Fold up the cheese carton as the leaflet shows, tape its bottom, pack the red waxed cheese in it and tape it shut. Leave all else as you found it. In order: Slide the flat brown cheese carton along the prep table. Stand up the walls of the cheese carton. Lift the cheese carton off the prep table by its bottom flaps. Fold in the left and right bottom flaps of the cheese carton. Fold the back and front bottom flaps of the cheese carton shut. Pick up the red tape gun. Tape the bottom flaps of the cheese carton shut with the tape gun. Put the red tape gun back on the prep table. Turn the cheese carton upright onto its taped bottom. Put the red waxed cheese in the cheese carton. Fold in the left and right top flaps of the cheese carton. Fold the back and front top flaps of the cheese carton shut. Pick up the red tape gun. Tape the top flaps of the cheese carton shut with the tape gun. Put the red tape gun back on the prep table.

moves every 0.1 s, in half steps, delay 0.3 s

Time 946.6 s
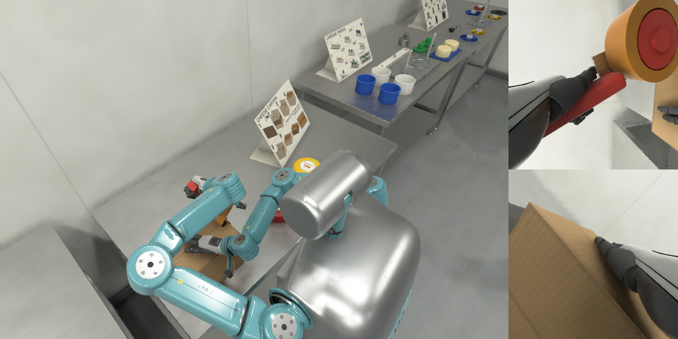C544 R445756403467593516417463542030t555603576i526643598m504653601e520714447 L438694409435575486532511406000t563403578i521460575m505457570e437659335

R578456438488498478500t501500499i502505495m500504497e483488482 L451518451503500495500
R588470430489498477500t501500500i502507493m500507494e481488477 L451514453501500498500
R581484437490496478500t500500499m500507493e478472479 L451512453500500500500
R566502454492496479500t499500500i501503496m500504495e482466487 L450510452500500500500
R546518472494496482500t497501500i501504495e492486495 L450510452
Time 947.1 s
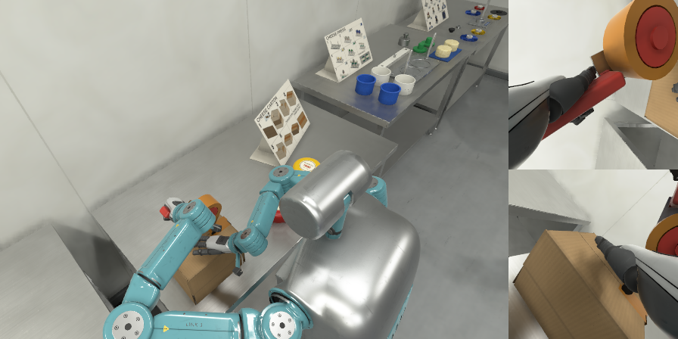C544 R459746392482598508412480543024t556604574i526639603m505647608e518710447 L423700394443582495533517407000t563402577i521460575m505457570e431669308

R522526488t494502501i500502497e501504498 L448508451497500501500
R506528499498500496500t499501500i500503496e504516500 L448508451498500499500
R499524502e506520501 L447508448500500500500
R499520502499500497500i500501498e507520500 L446510447500500500500
Rt499500500i501501499m500499502e504514500 L443512448501500498500
